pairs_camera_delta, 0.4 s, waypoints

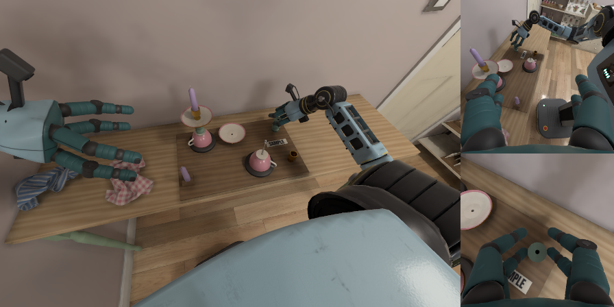R 192 -154 692, -46 5 89, 71 -58 40, 30, tips 19 -23 131, 19 24 131, -19 24 131, -19 -24 131. L -175 -25 282, 77 7 63, 44 66 -61, 112, tips 19 66 131, 19 -66 131, -19 -66 131, -19 66 131. Camera 568, 0 -56 -83

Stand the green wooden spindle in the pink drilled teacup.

R: position x=+0 y=+1 z=+1 grip=-30 thumb thumb_x=+0 thumb_y=+26 thumb_z=-12 index index_x=+0 index_y=-39 index_z=-21 middle middle_x=+0 middle_y=-40 middle_z=-22 ring ring_x=+0 ring_y=+40 ring_z=-22 | L: position x=+0 y=+0 z=+0 rotation rx=+0.1 ry=+0.0 rz=+0.0
